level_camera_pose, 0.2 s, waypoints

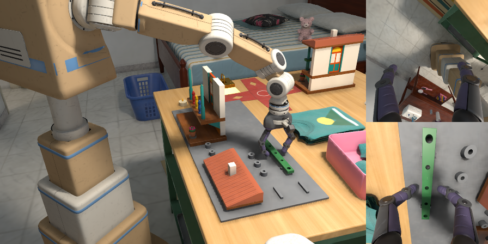R 263 642 955, 0 100 0, -97 0 -22, 44, tips 0 -30 146, 0 30 147. L -469 348 1526, 0 100 0, 79 0 -61, 126, tips 0 75 146, 0 -74 147. Base. Camera 1457, -3 47 88, 100 7 0
R566660489500600500403500478044t500500500i500500500 L383587632500600500579500439126t500500500i500500500 B500500500

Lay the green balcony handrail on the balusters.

R566662489500600500403500478044 L383587631500600500579500439126
